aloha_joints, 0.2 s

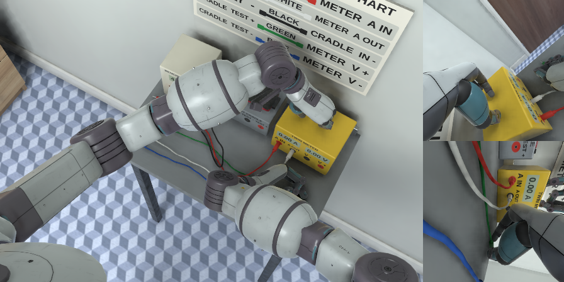R joints 84 33 -109 105 9 -113 64, 630 -235 15, 2 -85 -53, 100 -2 6, 6, tips 20 39 153, 23 77 154, 9 55 93. L joints 70 4 -44 73 57 -73 -52, 800 -169 145, 27 -1 -96, 1 100 -1, 19, tips 21 -31 152, 22 -88 154, 9 -54 91. Torso joints 511. Base. Camera 156 -220 1290, 36 20 -91, 49 -87 0
[1.226, 0.077, -0.770, 1.279, 0.987, -1.278, -0.910, 0.16, 0.021, -0.031, 0.152, 0.022, -0.088, 0.154, 0.009, -0.054, 0.091, 1.469, 0.578, -1.898, 1.827, 0.165, -1.967, 1.110, 0.05, 0.020, 0.039, 0.153, 0.023, 0.077, 0.154, 0.009, 0.055, 0.093, 0.511, 0.000, 0.000, 0.000]

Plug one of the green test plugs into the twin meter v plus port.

[1.226, 0.075, -0.775, 1.262, 0.984, -1.278, -0.918, 0.20, 0.022, -0.027, 0.153, 0.022, -0.089, 0.155, 0.009, -0.054, 0.090, 1.474, 0.583, -1.894, 1.832, 0.169, -1.962, 1.103, 0.05, 0.022, 0.039, 0.153, 0.023, 0.077, 0.155, 0.009, 0.054, 0.092, 0.509, 0.000, 0.000, 0.000]
